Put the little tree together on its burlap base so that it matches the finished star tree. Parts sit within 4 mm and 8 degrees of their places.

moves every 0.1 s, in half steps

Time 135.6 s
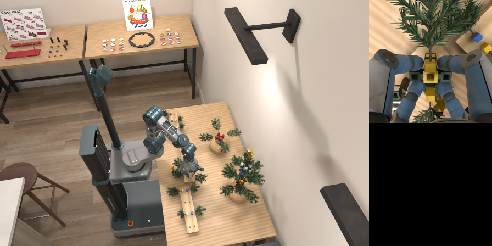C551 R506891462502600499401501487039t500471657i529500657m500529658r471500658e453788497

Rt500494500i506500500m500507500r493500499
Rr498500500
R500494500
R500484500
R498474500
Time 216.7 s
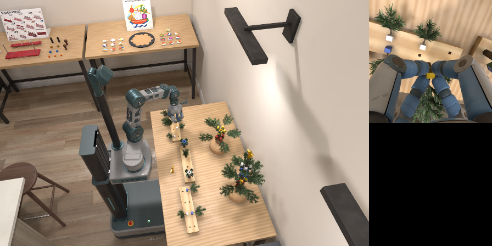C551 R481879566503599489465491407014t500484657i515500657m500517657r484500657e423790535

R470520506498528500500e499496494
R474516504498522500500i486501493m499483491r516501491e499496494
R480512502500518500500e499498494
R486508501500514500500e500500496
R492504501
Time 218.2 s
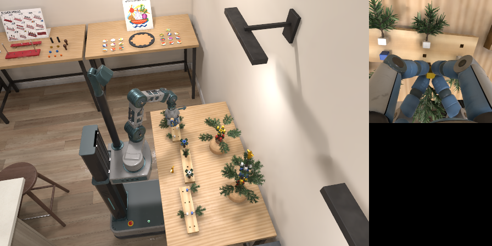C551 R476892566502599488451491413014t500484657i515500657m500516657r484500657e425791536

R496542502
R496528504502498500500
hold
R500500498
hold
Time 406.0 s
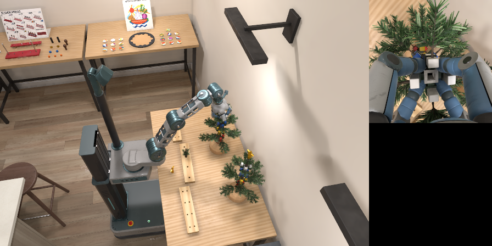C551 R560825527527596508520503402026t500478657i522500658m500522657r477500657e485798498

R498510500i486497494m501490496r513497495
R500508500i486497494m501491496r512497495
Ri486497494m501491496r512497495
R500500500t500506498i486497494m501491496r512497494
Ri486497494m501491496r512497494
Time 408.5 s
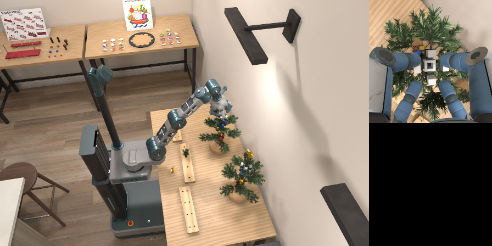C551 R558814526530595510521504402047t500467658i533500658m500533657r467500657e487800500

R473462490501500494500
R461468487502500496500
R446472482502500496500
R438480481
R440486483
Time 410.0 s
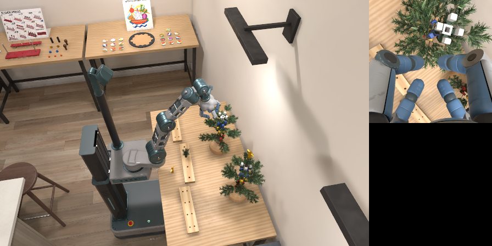C551 R539806514528595509548495412036t500473657i528500657m500528657r472500657e471792487

R465554419473420510500t500504499i495500499m500496499r505500499e461492423
R459564421477416512500t500505498i492500497m500493497r507500497
R453570424479418514500t500507497i489500495m500489496r511500495
R446578428483424513500t500497501i502500501m500501501r497500501
R438584433487430513500i506500503m500505503
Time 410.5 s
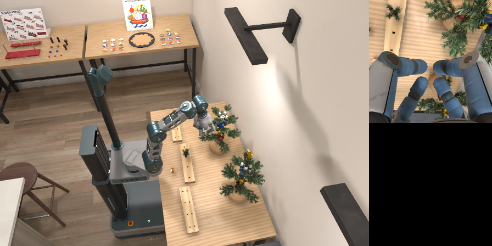C551 R528823493513599504594489469022t500480655i519500654m500520654r481500654e458789468

R431588438489436511500
R425592444493444511500
R420590455495454510500
R417588465495464508500
R417588473497470506500e434500455
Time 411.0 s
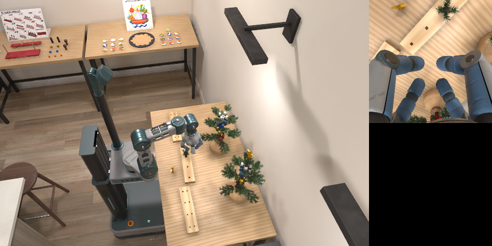C551 R507848479504600501598496517033t500474657i526500657m500526657r474500657e437788454

R418588477497476506500
R414586481499482506500
R415586491500488504500
R415584495500492504500
R421578495
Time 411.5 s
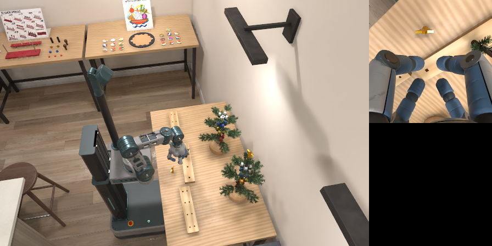C551 R485871475500600499595500532033t500474657i526500657m500526657r474500657e422790444

R446564497
R468544499
R486522499
hold
R500500500
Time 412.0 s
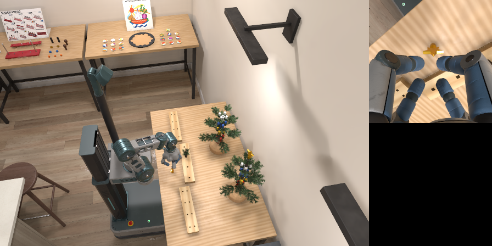C551 R476881475500600499595500533034t500474657i526500657m500526657r474500657e419791440

hold
R502506500
R500530504500496500500e517488507
R499554506502494498500e528484518
R497564508502494498500e530490522
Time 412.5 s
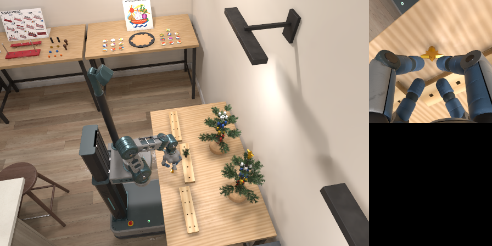C551 R476889475500600500594500535034t500474657i526500657m500526657r474500657e422789442

R495564506e530498524
R499556506502496500500e528500522
R500548504e526502522
R500536502e519504516
R500526502
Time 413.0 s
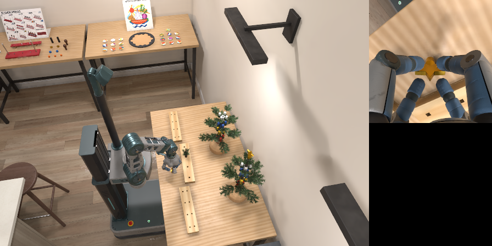C551 R476902477500600500593500537034t500474657i526500657m500526657r474500657e430789448

R502514500
hold
hold
hold
Rt500505500i495500500m500496500r504500500
hold
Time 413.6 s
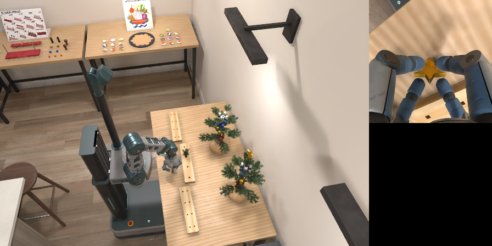C551 R476903477500600501593500537032t500475657i525500658m500526657r474500657e431789449

Rt500505500i495500500m500495500r504500500
Rt500505500i495500500m500495500r504500500
Rt500505500i495500500m500495500r504500500
Rt500505500i495500500m500495500r504500500
Rt500505500i495500500m500495500r504500500
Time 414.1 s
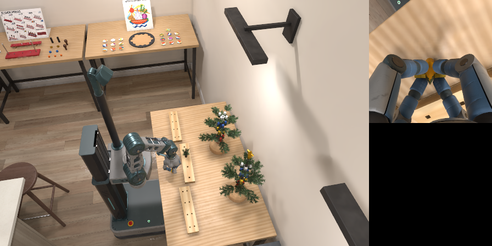C551 R476903477500600501593500537017t500483658i518500658m500519657r480500657e431789449

Rt500503500i495500500m500498500r504500500
Rt500502498i496500498m500496498r504500498
Rt500505497i491500495m500491495r509500496
Rt500509495i486500492m500486492r513500493
hold
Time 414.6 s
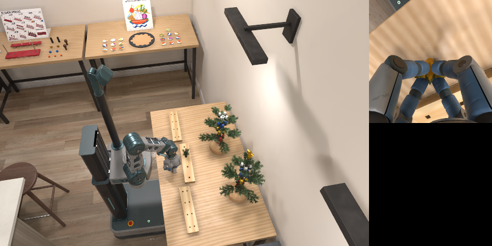C551 R476903477500600501593500537013t500485657i515500657m500517657r483500657e431789449

Ri488500493
Rt500507496m500488494
R500496500
R500478500
R504458504500498500500
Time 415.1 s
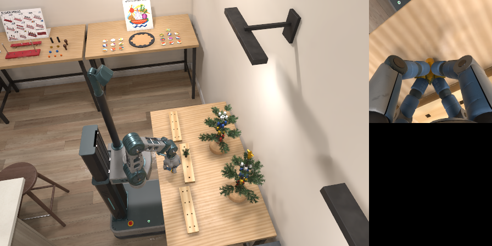C551 R476901477500600501593500537012t500485656i515500657m500516657r483500657e430789448

R516436521500490500500
R532420542500482500500
R545412560498474500500
R554410570498468500500
R560412571500464500500
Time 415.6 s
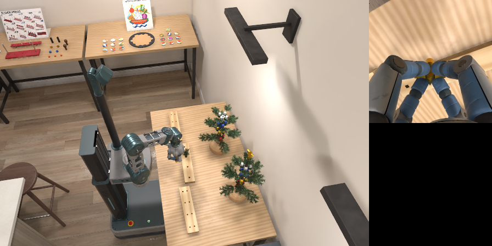C551 R485881488500600500585499553012t500486656i515500657m500516657r483500657e431788448

R562416571500464500500
R560424569498466500500
R555436564498468500500
R542458549500474500500
R529480532500482500500
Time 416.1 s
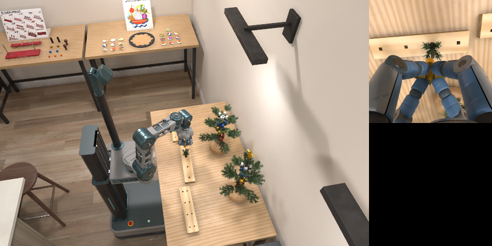C551 R499862504500600500566500575012t500486656i515500657m500516657r483500657e444789458

R515494517500490500500
hold
hold
R498504498
R494520495502500496500
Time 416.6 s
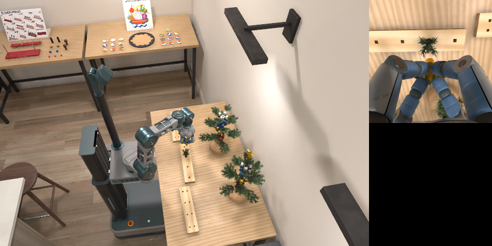C551 R501862506500600500562500578012t500486656i515500657m500516657r483500657e447789460

R489536489503500492500
R491538489
R498530496
R502518500
hold
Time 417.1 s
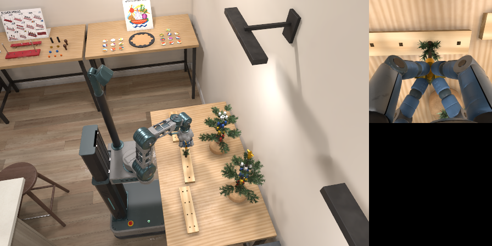C551 R500870505503600501562497578012t500486656i515500657m500516657r483500657e444789458

hold
hold
R500500502
R500504504500498500500
R501508506
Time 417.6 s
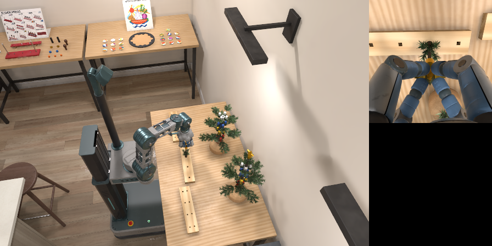C551 R500870505503600502562497579012t500486656i515500657m500516657r483500657e444789458

R502508504
R502508502
R502508500
R502506500
R500500500
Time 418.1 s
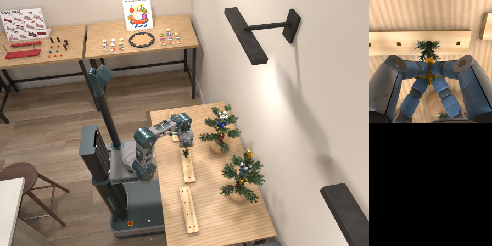C551 R500872506503600502562497579012t500486656i515500656m500516657r483500656e445789459

hold
hold
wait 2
Rt500506498i489500495r512500494
R500488500
R500456498498500500500
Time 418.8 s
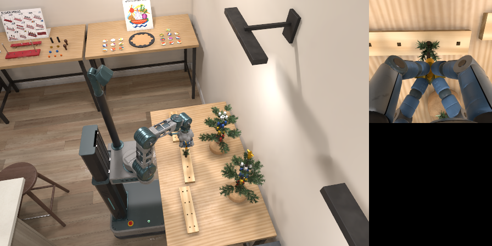C551 R500871506503600502562497579012t500486657i515500657m500516657r483500656e445789459

R498442498
R496462500
hold
R500498500
hold
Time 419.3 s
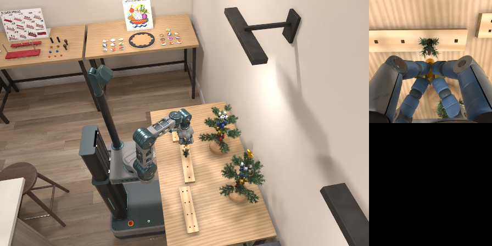C551 R500863505503600501562497579012t500486657i515500657m500516657r483500656e444789458

R500504498
R499518494500502504500
R497528492
R499530492
R502524496500500502500
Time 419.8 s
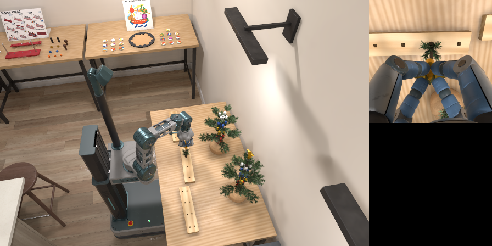C551 R500868504501600501562499578012t500486657i515500657m500516657r483500656e444789458

hold
hold
hold
hold
R498504502
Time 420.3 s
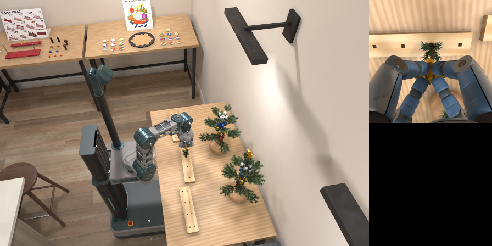C551 R500869504501600501562499578012t500486657i515500657m500516657r483500656e445789458

R498506504500500498500
R499508506
R499508506
R498508504
R500506500
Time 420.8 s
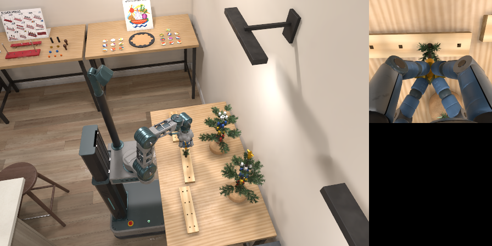C551 R499871505501600501562499578012t500486657i515500657m500516657r483500656e445789459

R500506500
R500508500502500500500
R500508500
R500506500
R500506502
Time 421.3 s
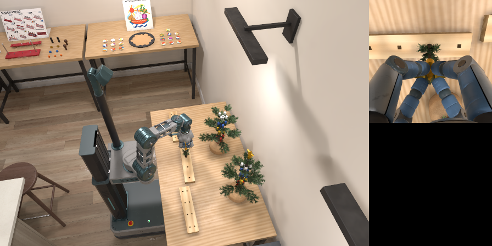C551 R499873505502600501562498578012t500486657i515500657m500516657r483500656e445789459

R500508502
R500508500
R500510500
hold
R500502500
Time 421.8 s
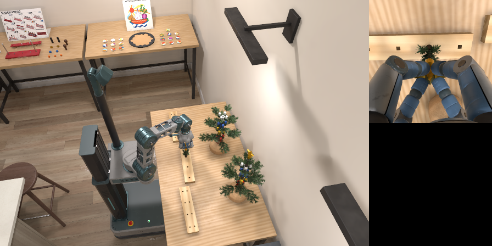C551 R499875505501600501562498578012t500486657i515500657m500516657r483500656e446789459

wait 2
R500500500t500504498i493500496m500493496r507500496
Rt500501500i499500500m500499500r501500500
Rt500498500i502500500m500502500r498500500
Rt500496500i504500500m500504500r496500500
Rt500491500i509500500m500508500r492500500
Rt500488500i511500500m500511500r489500500
Rt500491500m500507500r492500500
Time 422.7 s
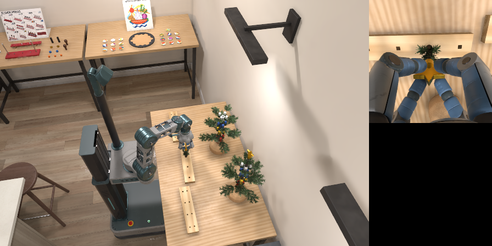C551 R499875505502600501562498578028t500477657i523500657m500524657r476500657e446789459

Rt500497500i504500500m500503500r498500500
R500498500
R500490500r502500501
R500482500
R500472500
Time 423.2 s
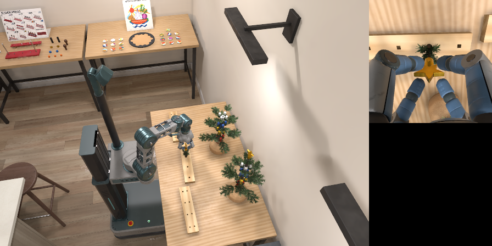C551 R499873505502600502562498578034t500474657i527500657m500527657r474500657e445789459

R500464498
R502458500
R504464500
R502480500
hold
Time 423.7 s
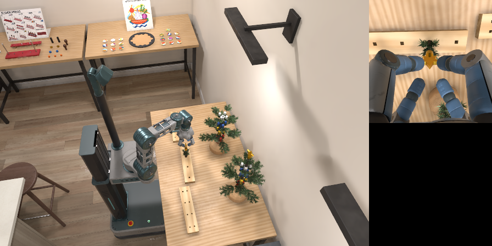C551 R500865505502600502562498578034t500474657i527500657m500527657r474500658e444789458

hold
hold
Rt500498501i502500501m500501501r497500501
Rt500485505i521500506m500514505r478500505
Rt500461507i556500503m500538507r448500504
Rt500444502i580500490m500556502r421500490
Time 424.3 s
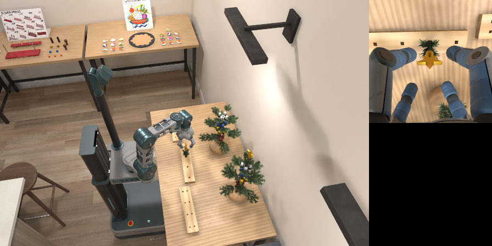C551 R500865505502600501562498578081t500448664i559500664m500548663r443500664e444789458

Rt500449495i569500482m500554496r423500477
Rt500469493i543500482
hold
Ri512500491r490500491
Ri510500492
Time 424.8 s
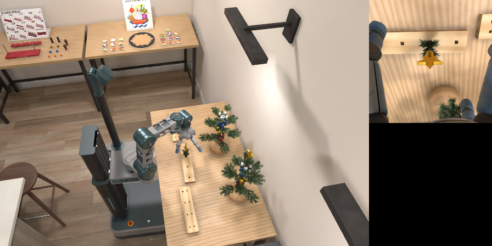C551 R500865505502600501562498578161t500407658i618500643m500593658r378500640e444789458

Ri508500493 B497500500
B488500500
Rr500500501 B473500500
Rr499500500 B459500500
B449500500
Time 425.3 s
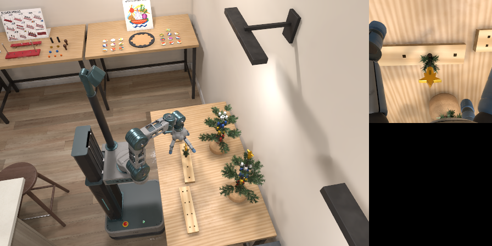C551 R486865503501600501562498578161t500407658i624500638m500593658r376500638e434789457

B446500500
B448500499
B455500499
B467500499
B482500500
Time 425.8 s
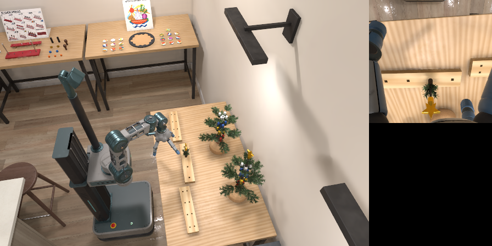C551 R462864500502600502563498578161t500407658i624500638m500593658r375500638e408789454

hold
hold
R502500500
hold
hold
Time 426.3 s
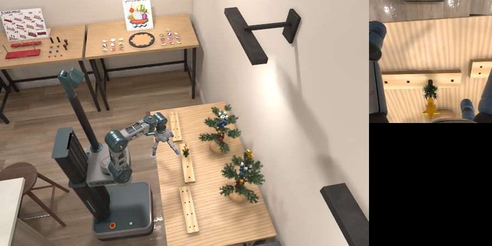C551 R462865500502600501563498578161t500407658i624500638m500593658r375500638e407789453

R502498500500498500500t500501500m500499500
R504490498502492498500t500512500m500488500
R510480497505482494500
R522480494509466489500t500511499m500490499
R533486491513452485500t500511499m500491499
